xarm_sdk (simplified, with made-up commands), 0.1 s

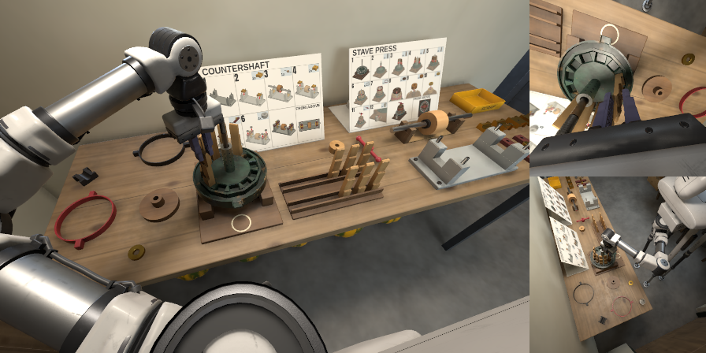R 664 16 1044, -1 0 -100, -50 87 1, 18. Base. Camera 245 -20 1417, 63 -17 -76, -26 -96 0
arm.set_servo_cartesian([663.5, 16.0, 1043.6, 179.7, -0.4, -150.1])
arm.set_gripper_position(138)
base.move(0.0, 0.0, 0.0)

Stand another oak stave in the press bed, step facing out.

arm.set_servo_cartesian([663.5, 16.0, 1062.5, 179.7, -0.4, -150.1])
base.move(0.1, 0.1, 0.0)
